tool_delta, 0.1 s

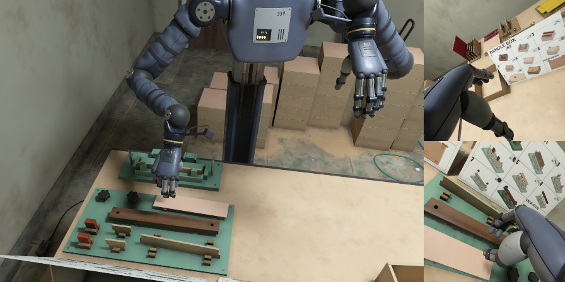R -91 790 701, 0 100 -1, -24 -1 -97, 27, tips 15 26 125, 23 68 126, 6 67 125, -10 40 66, -21 39 60. L 338 439 684, 0 100 0, -14 0 99, 96, tips 15 12 123, 21 -106 124, 4 -106 125, -13 -107 122, -28 -104 102. Base. Camera 902, 2 65 76, 100 -3 0

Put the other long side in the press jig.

R518537500501499501501t500500500i500500501m500500500r500500500l500500500 L500500500500500500500 B500500500
